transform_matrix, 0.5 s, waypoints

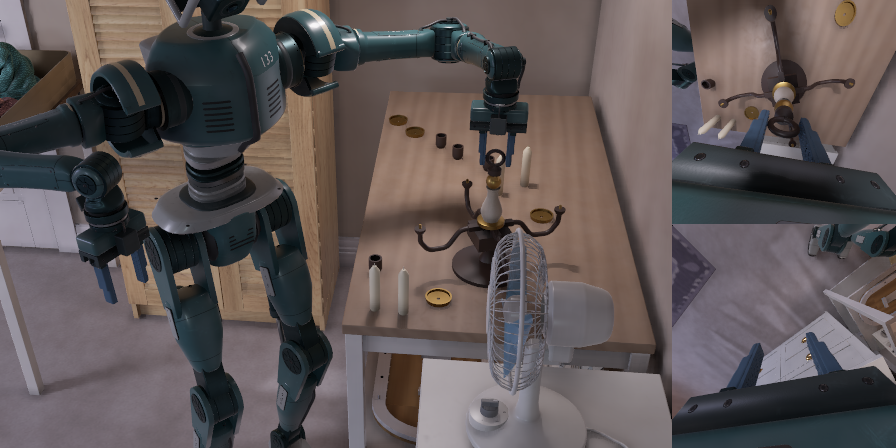R 316 -376 1082, 9 2 -100, -29 96 -1, 60. L 430 399 1093, -1 0 -100, 75 66 0, 41. Base. Camera 1464 -779 1940, -68 50 -54, 61 79 -3
right matrix: -0.953 -0.290 0.085 0.316 -0.289 0.957 0.019 -0.376 -0.087 -0.007 -0.996 1.082; gripper: 0.060
left matrix: -0.658 0.753 -0.007 0.430 0.753 0.658 0.003 0.399 0.007 -0.003 -1.000 1.093; gripper: 0.041
base: 0.000 0.000 0.000

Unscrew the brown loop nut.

right matrix: -0.953 -0.290 0.085 0.316 -0.289 0.957 0.020 -0.376 -0.087 -0.006 -0.996 1.082
left matrix: -0.986 -0.165 0.000 0.431 -0.165 0.986 0.005 0.397 -0.001 0.005 -1.000 1.096; gripper: 0.036
